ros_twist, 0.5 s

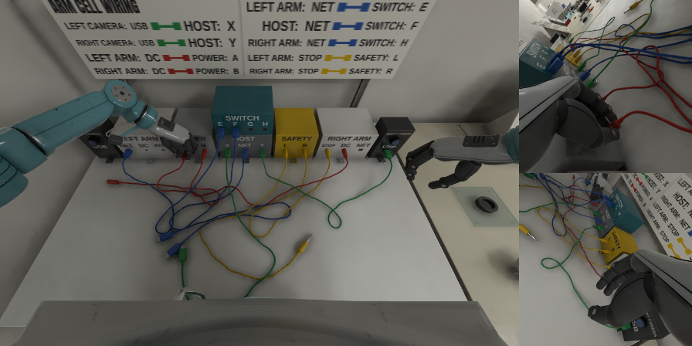R 370 -359 174, 0 0 -100, 64 77 0, 28, tips 16 25 124, 24 68 125, 7 69 125. L 537 235 54, 5 0 -100, 1 100 0, 8, tips 15 -34 125, 23 -56 125, 6 -56 125. Base. Head 0 55. Camera 125 0 547, 57 0 -82, 0 -100 0

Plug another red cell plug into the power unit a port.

right_twist: {linear: {x: 0.000, y: 0.000, z: 0.000}, angular: {x: 0.00, y: 0.00, z: 0.00}}
right_gripper: {position: 0.027}
right_thumb: {thumb_x: 0.000, thumb_y: 0.000, thumb_z: 0.000}
right_index: {index_x: 0.000, index_y: 0.000, index_z: 0.000}
right_middle: {middle_x: 0.000, middle_y: 0.000, middle_z: 0.000}
left_twist: {linear: {x: 0.002, y: 0.000, z: 0.000}, angular: {x: 0.00, y: 0.00, z: 0.00}}
left_gripper: {position: 0.000}
left_thumb: {thumb_x: -0.002, thumb_y: -0.003, thumb_z: 0.000}
left_index: {index_x: 0.000, index_y: 0.002, index_z: -0.001}
left_middle: {middle_x: 0.000, middle_y: 0.002, middle_z: -0.001}
cmd_vel: {linear: {x: 0.000, y: 0.000}, angular: {z: 0.000}}
head: {pan: 0.00, tilt: 0.00}
